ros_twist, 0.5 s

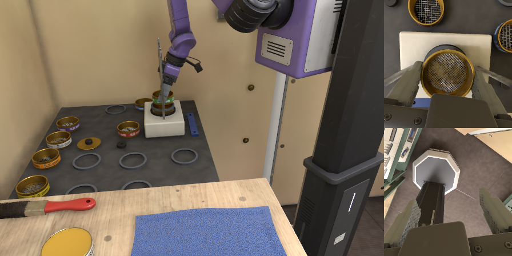R 290 -80 1126, 0 0 -100, 34 -94 0, 94. L 409 331 910, 18 30 -94, 87 -50 0, 77. Base. Camera -528 729 1339, 76 -42 -49, -48 -88 -1

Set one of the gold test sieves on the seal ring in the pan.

right_twist: {linear: {x: 0.000, y: 0.000, z: 0.000}, angular: {x: 0.00, y: 0.00, z: 0.00}}
right_gripper: {position: 0.094}
left_twist: {linear: {x: 0.000, y: 0.000, z: -0.007}, angular: {x: 0.00, y: 0.00, z: 0.00}}
left_gripper: {position: 0.066}
cmd_vel: {linear: {x: 0.000, y: 0.000}, angular: {z: 0.000}}
